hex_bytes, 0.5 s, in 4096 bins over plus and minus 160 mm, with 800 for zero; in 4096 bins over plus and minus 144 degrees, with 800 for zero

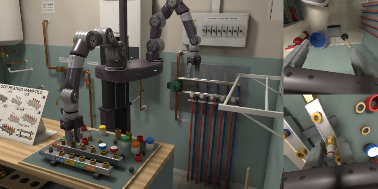R -319 555 1120, 0 100 1, 63 0 78, 35. L 340 351 1690, 0 100 0, 65 0 76, 94. Base. Camera 1505, 0 28 96, 100 0 0

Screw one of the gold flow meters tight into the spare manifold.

8007FC8038027FC4F29F8800800800800800800000800800800
